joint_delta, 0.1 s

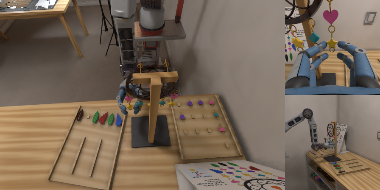R joints 21 54 124 -21 -88 91, 868 -151 1038, 100 0 0, 0 -100 1, 26, tips 18 -21 147, 18 21 147, -18 20 147, -18 -20 147. Torso joints 513. Base. Camera 1146 -105 1551, -56 1 -83, 6 100 -2

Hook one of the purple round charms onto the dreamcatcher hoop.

R500500503500497499501t500500500i500500500m500501500r500499500 B500500500
